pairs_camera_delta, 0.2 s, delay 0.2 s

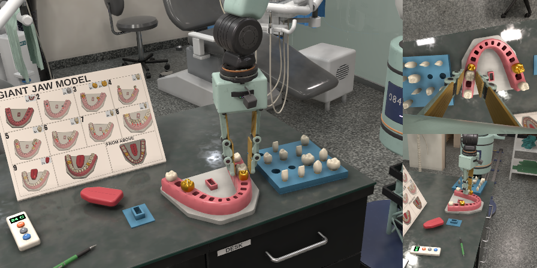R 103 76 1211, 6 89 45, -99 11 -9, 38. Base. Camera 689, -6 -89 -45

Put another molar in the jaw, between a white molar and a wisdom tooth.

position x=+18 y=-32 z=-8 rotation rx=+0.5 ry=+8.0 rz=+4.1 | base forward=+0 left=+0 turn_left=+0.0
